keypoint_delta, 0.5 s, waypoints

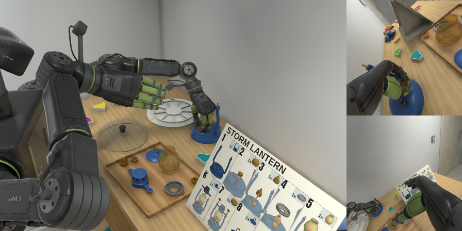R -91 418 806, 29 60 75, 94 -2 -35, 96, tips 15 -12 123, 21 106 124, 4 106 125, -13 107 122, -28 104 102. L 91 801 1206, -1 100 0, -59 -1 81, 15, tips 17 -29 124, 23 -57 125, 5 -61 124, -10 -43 56, -22 -41 51. Base. Camera 870, -1 53 85, 100 2 0

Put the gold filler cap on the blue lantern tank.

R501500501499500499499501499 L499501501513499488492499509t497479493i499505498m500511495r500500500l500500500 B500500500
